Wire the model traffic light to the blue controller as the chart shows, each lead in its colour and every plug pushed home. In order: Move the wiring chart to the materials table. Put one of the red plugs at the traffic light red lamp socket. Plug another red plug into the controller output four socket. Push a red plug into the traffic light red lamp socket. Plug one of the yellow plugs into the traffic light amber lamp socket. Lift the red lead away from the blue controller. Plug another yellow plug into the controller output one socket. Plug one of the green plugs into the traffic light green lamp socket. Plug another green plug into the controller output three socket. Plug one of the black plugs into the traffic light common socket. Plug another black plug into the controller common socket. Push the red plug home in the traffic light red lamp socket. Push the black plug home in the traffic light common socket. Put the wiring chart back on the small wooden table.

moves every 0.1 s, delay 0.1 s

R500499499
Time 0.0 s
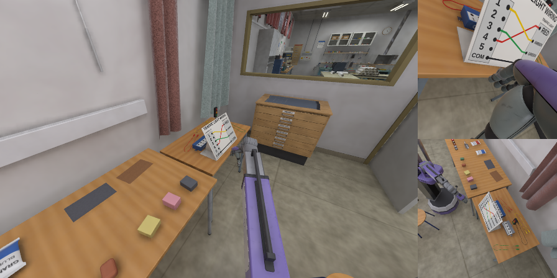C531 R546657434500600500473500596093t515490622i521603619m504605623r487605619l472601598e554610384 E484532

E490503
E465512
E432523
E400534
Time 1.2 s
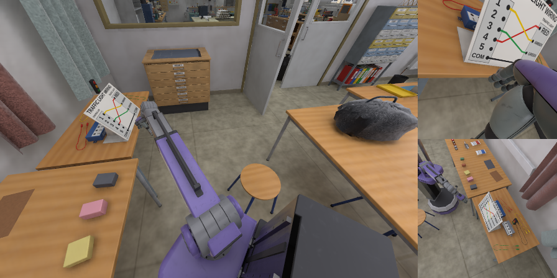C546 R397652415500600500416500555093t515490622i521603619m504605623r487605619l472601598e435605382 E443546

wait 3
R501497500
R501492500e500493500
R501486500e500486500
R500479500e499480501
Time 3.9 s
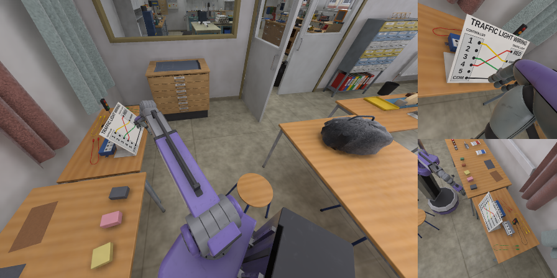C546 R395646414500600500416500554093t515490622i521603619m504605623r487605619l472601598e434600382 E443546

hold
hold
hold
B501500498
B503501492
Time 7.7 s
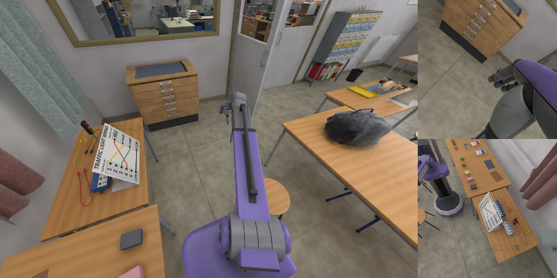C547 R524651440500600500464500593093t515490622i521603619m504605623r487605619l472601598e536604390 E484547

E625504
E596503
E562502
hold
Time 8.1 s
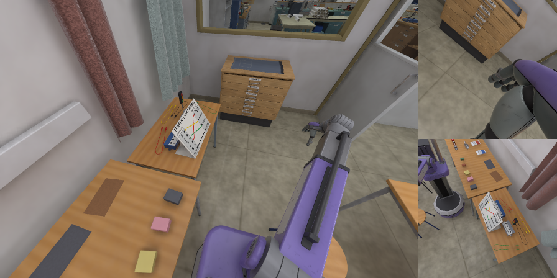C549 R638651386500600500524500597093t515490622i521603619m504605623r487605619l472601598e619604338 E517548

hold
hold
hold
hold
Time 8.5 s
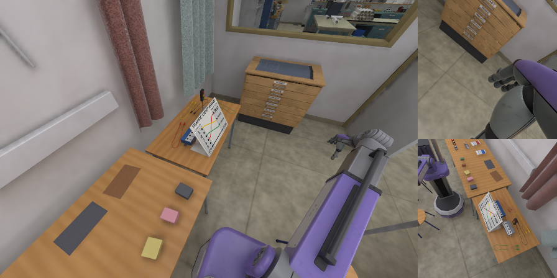C549 R670652364500600500538500592093t515490622i521603619m504605623r487605619l472601598e644605320 E523549

hold
R492498499498500501500
R482496499495500502500
R470493499492500503500
R463491499490500504500
R458491499488500505500
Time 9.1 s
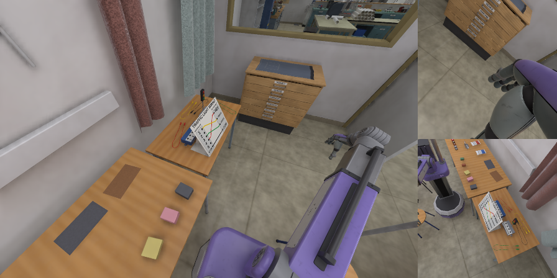C549 R664651363498600495539506592093t515490622i521603619m504605623r487605619l472602598e640602321 E523549

R457491499488500506500
R457491500488500506500
R456491499488500506500
R456491499488500505500
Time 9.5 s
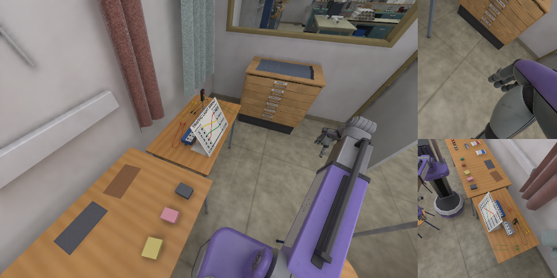C549 R646647363491597479538523590093t515490622i521603619m504605623r487605619l472602598e628596328 E523549

R458491498488500505500
R465493499490500505500
R473495499492499504500
R485497499
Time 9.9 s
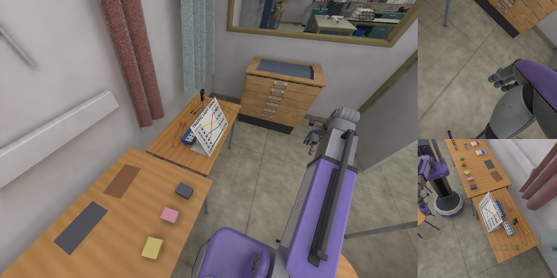C549 R630644362485593465537538585093t515490622i521603619m504605623r487605619l472602598e617592334 E523549

R494498499498500501500
hold
hold
hold
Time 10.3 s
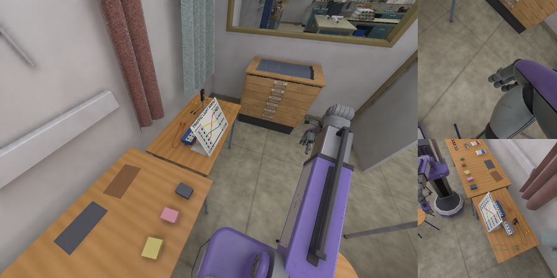C549 R626643362484591461536542583093t515490622i521603619m504605623r487605619l472602598e615591336 E523549

hold
hold
R501499499
hold
R501499498
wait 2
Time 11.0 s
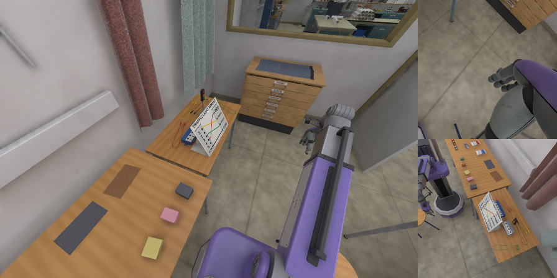C549 R627643361483591461536542583093t515490622i521603619m504605623r487605619l472602598e615591336 E523549

hold
B501500499
B505500499
B511500500
B517500500
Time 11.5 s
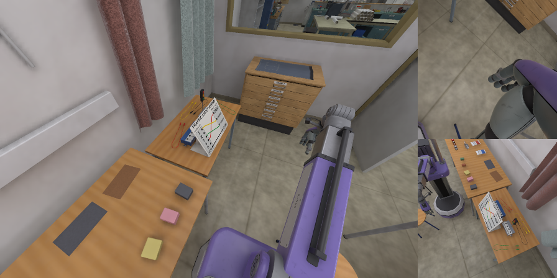C549 R627643362483591461536542583093t515490622i521603619m504605623r487605619l472602598e615591336 E523549

B522500500
B528501500
B533501500
B538500500
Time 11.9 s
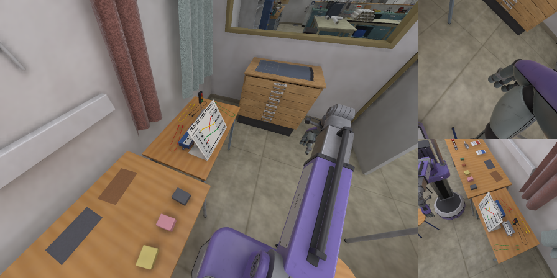C549 R625642363483591461536542583093t515490622i521603619m504605623r487605619l472602598e614591335 E523549

B543500500
B548501500
B552501500
B555501500
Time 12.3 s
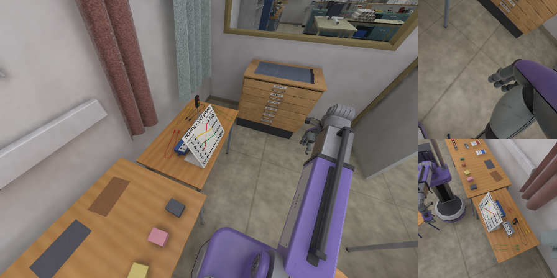C549 R626642366484591461535542584093t515490622i521603619m504605623r487605619l472602598e614591337 E523549

B558500500
B560500500
B564501500
B566501500
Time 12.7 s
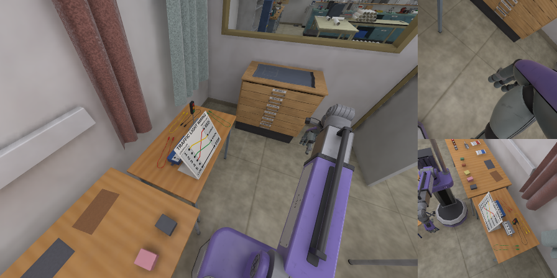C548 R627641363483591462537542583093t515490622i521603619m504605623r487605619l472602598e614590335 E523549

R500500501 B566501500
B566501500
B567501500
B567501500
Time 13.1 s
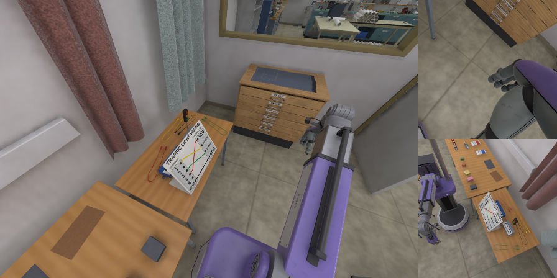C549 R626643366484591461535542584093t515490622i521603619m504605623r487605619l472602598e613592337 E523549

B567501500
B565501500
B562501500
B560501500
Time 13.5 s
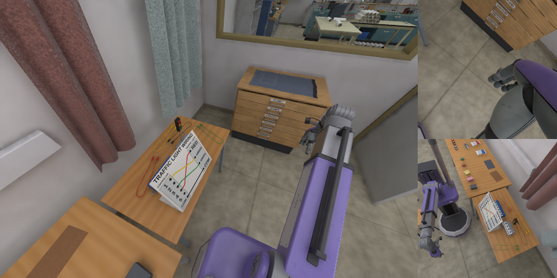C548 R626641367484591461535542584093t515490622i521603619m504605623r487605619l472602598e614590338 E523549

B558500500
B555500500
B551501500
B547501500
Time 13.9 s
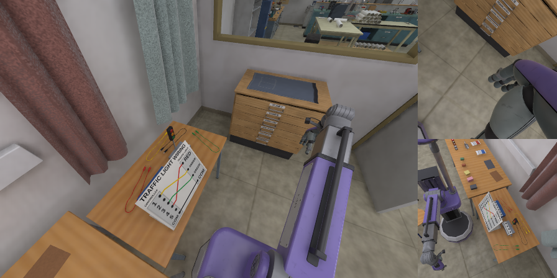C549 R623642364483591461536542583093t515490622i521603619m504605623r487605619l472602598e611591336 E523549

B542500500
B538500500
B533501500
B527501500
